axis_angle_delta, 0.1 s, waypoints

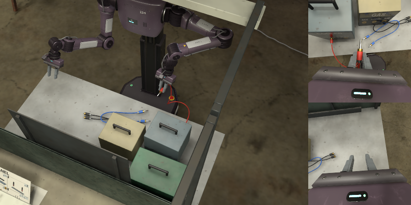R 545 -403 266, 50 -4 -87, -7 -100 1, 36. L 408 258 278, 34 -8 -94, -22 -98 1, 17. Base. Camera 1553 636 2046, -50 -19 -85, -36 93 0

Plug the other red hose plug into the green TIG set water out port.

right position: -0.1 0.0 0.0; rotation: 0.33 -0.59 0.73 0.8
left position: -0.1 4.7 0.2; rotation: 0.09 0.01 1.00 6.9; gripper: 0.0
base: 0.0 0.0 0.0
